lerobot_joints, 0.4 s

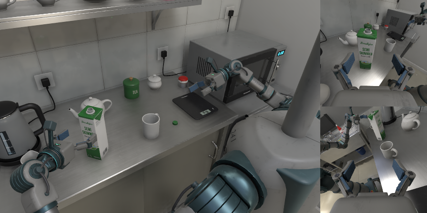R joints 20 58 -1 121 -62 65 -19, 417 -202 215, 23 92 -31, 86 -34 -37, 96. L joints 22 43 11 106 -75 73 -38, 508 290 209, 48 -85 -21, -86 -50 9, 96. Torso joints 370. Camera -64 497 730, 57 -58 -58, -69 -72 3
{"right_j1.pos": 19.8, "right_j2.pos": 57.6, "right_j3.pos": -1.0, "right_j4.pos": 121.1, "right_j5.pos": -61.9, "right_j6.pos": 65.4, "right_j7.pos": -18.9, "right_grip.pos": 100, "left_j1.pos": 21.9, "left_j2.pos": 43.5, "left_j3.pos": 10.6, "left_j4.pos": 105.7, "left_j5.pos": -74.7, "left_j6.pos": 73.1, "left_j7.pos": -37.7, "left_grip.pos": 100, "t1.pos": 370.0}

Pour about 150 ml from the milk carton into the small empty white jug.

{"right_j1.pos": 19.6, "right_j2.pos": 57.7, "right_j3.pos": -0.8, "right_j4.pos": 121.3, "right_j5.pos": -61.8, "right_j6.pos": 65.4, "right_j7.pos": -18.9, "right_grip.pos": 100, "left_j1.pos": 29.5, "left_j2.pos": 41.0, "left_j3.pos": 4.5, "left_j4.pos": 99.1, "left_j5.pos": -76.4, "left_j6.pos": 73.3, "left_j7.pos": -45.3, "left_grip.pos": 100, "t1.pos": 370.0}
